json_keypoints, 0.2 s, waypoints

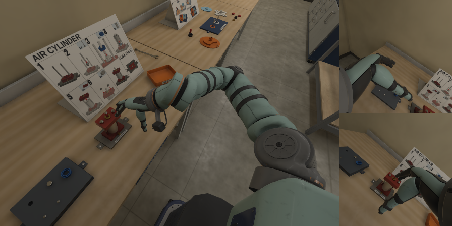R 457 -163 184, 12 20 -97, 99 9 14, 81, tips 13 -10 103, 18 89 104, 3 90 105. L 481 153 353, 52 -73 -43, -70 -66 27, 81, tips 13 10 103, 18 -89 104, 3 -89 105. Base. Camera 255 17 596, 24 -54 -81, -85 -52 10
{"right": {"points": [442.9, -186.3, 300.9, 407.8, -167.0, 177.1, 507.0, -158.1, 191.2], "thumb": [12.7, -10.3, 103.3], "index": [17.8, 89.0, 104.3], "middle": [3.5, 89.5, 105.2]}, "left": {"points": [418.3, 241.3, 404.4, 446.0, 119.9, 366.4, 516.4, 186.3, 339.0], "thumb": [12.7, 10.3, 103.3], "index": [17.8, -89.0, 104.3], "middle": [3.4, -89.5, 105.3]}, "base": [0.0, 0.0, 0.000]}

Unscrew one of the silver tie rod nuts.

{"right": {"points": [447.7, -183.7, 312.8, 423.1, -177.4, 185.2, 521.5, -174.2, 206.1], "thumb": [12.6, -10.2, 103.3], "middle": [3.4, 89.4, 105.3]}, "left": {"points": [418.5, 241.1, 404.4, 446.1, 119.7, 366.4, 516.6, 186.0, 339.0]}, "base": [0.1, 0.0, 0.000]}
